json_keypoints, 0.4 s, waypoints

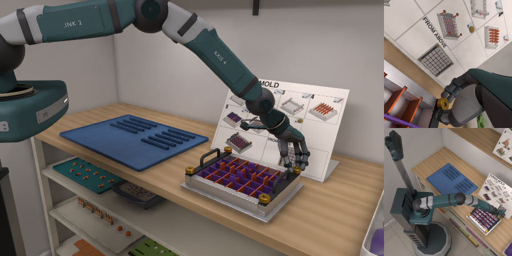R 793 79 914, 16 -28 -95, 87 49 0, 24, tips 15 25 125, 24 65 125, 7 65 126. Base. Camera 437 -696 1309, 6 94 -33, 100 -7 0
{"arm": {"points": [773.7, 112.4, 1028.0, 773.5, 67.6, 914.5, 812.1, 89.6, 914.4], "thumb": [15.3, 25.5, 124.6], "index": [23.6, 64.8, 125.5], "middle": [6.5, 65.1, 125.6]}, "base": [0.0, 0.0, 0.000]}

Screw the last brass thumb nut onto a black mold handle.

{"arm": {"points": [773.7, 112.3, 1028.0, 782.3, 72.6, 914.4, 803.0, 84.3, 914.4], "thumb": [18.1, 55.7, 113.7], "index": [21.6, 49.2, 120.3], "middle": [6.0, 50.7, 119.1]}}
